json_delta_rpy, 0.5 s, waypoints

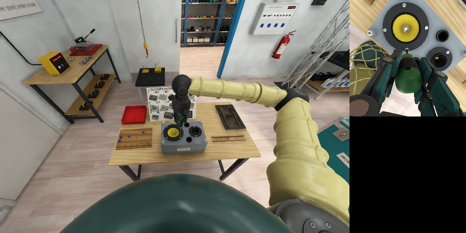R 554 -78 313, 0 -1 -100, 40 -92 1, 30. Base. Head -5 48. Camera 129 -8 823, 67 -6 -74, -9 -100 0

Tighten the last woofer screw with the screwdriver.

{"arm": {"position": {"x": -1.5, "y": -4.8, "z": -1.3}, "rotation": {"roll": 0.3, "pitch": -0.2, "yaw": -58.6}, "grip": 0.00}, "head": {"pan": 0.1, "tilt": 0.0}}
